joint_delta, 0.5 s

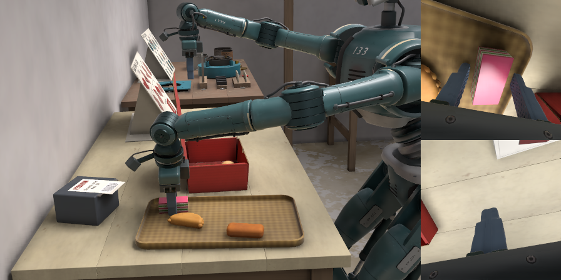R joints 101 47 -81 64 -91 108 -161, 550 -374 231, 0 0 -100, -3 -100 0, 0. L joints 87 25 -101 47 -69 74 -163, 620 202 26, 0 -27 -96, -1 -96 27, 56. Torso joints 325. Base. Camera 579 1367 538, -5 -95 -30, -100 6 -4

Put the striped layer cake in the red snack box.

L500500500499500500500493 B500500500
